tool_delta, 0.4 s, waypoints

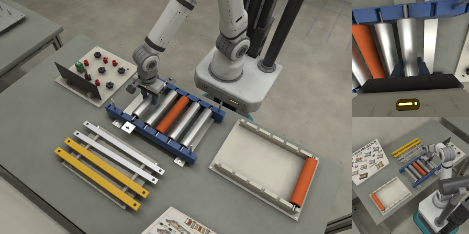R -86 830 624, 0 100 0, -84 0 54, 37. Base. Camera 1722, 2 84 55, 100 -2 0

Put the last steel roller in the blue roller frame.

R500500509500499500490 B500500500
